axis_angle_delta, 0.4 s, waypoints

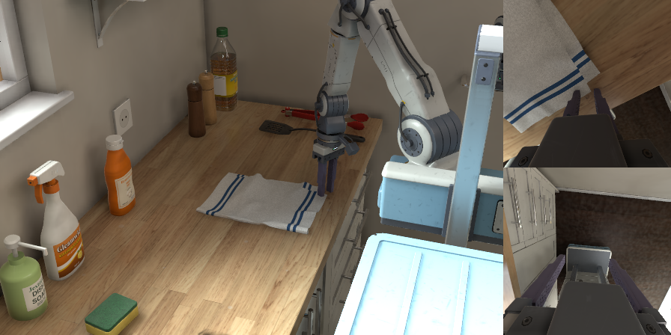R 607 54 1109, 0 0 -100, 0 -100 0, 80. L 451 441 931, -4 2 -100, 88 -47 -5, 24. Camera -1005 106 1850, 81 30 -50, 34 -94 -2

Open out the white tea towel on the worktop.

right position: 0.0 0.0 0.0
left position: -0.2 0.0 -1.0; rotation: 0.38 0.92 0.05 0.2; gripper: 2.0
